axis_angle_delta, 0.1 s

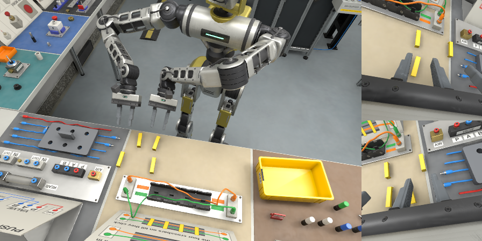R 490 -226 117, 73 21 -65, 26 -97 -2, 38. L 445 -91 120, 76 11 -64, 25 -96 13, 38. Base. Camera 879 194 877, -54 -23 -81, -42 91 2

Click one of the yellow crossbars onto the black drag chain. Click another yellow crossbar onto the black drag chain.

right position: 0.0 -0.2 -0.1; rotation: -0.56 -0.76 0.32 1.1
left position: -0.4 -1.0 -0.3; rotation: 0.85 0.12 -0.51 7.8
base: 0.0 0.0 0.0
